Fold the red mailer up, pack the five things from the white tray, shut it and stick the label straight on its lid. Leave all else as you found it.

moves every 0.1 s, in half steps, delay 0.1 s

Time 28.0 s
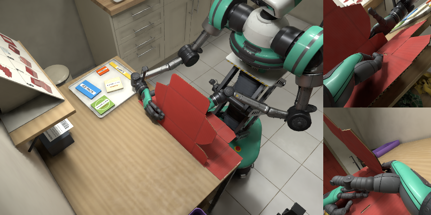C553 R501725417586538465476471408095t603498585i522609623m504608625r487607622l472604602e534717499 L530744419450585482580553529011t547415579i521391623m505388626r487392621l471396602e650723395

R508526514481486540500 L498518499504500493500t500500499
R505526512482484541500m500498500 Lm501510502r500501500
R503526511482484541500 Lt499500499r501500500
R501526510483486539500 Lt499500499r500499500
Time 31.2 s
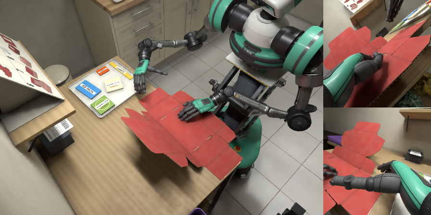C553 R482721447532579448449468420093t603498585i521606624m504606625r487607622l472604602e545719534 L530744419450585482579553529010t548415579i521391623m504388625r488392621l471397603e650723396

R498502499t487507514i502505498m500487501r499487503l498489505 Lt500500499i500506502
Rt485519517i503505498m499487501r498487502l497488505 Lt500500499
Rt482523517i502505498m498488501r496486502l497488504 Lt499500499r500501500
Rt479526513i501505497m500487499r497486501l498488503
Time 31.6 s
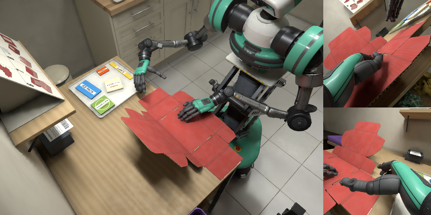C553 R482721448531579447449467421076t589511602i523610622m504592626r486594624l469592608e545719534 L530744419450585482579553529010t548415579i521391623m505388625r487392621l471397603e650723396

Rt478528507i500505497m501487498r499487500l498488503 Lt499500499
Rt478529502i500505497m502487498r501487499l499488502
Rt479527496m501488497r502487498l500488501
Rt480526491m500488496r502487498l502489500
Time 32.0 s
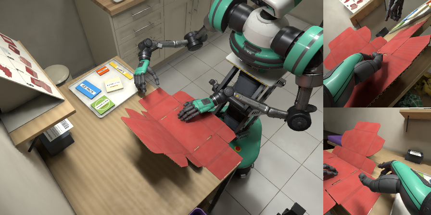C553 R482721448531579447449467421034t561546612i523613621m504575624r484576624l467577611e545719534 L530744419450585482579553529010t547415578i521391623m505388625r487392621l471397603e650723396

Rt482524486i501505497m500488495r502488497l504489499 Lt501500501
Rt485521483i501505497m500489495r502488496l504490499 Lt502500502
Rt488517483m500489494r502488496l504490498
Rt493510488i500505497m500490494r501489495l504490498
